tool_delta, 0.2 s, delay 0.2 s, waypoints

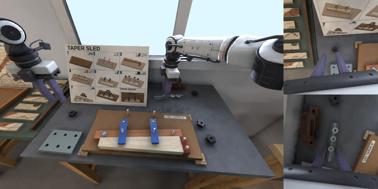R 133 399 454, 0 100 0, 7 0 -100, 38. L -365 328 328, 0 100 0, 100 0 2, 35. Base. Camera 441, 0 67 74, 100 0 0

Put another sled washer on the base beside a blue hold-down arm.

R500501517500500500462 L500500499500499501500 B500500500
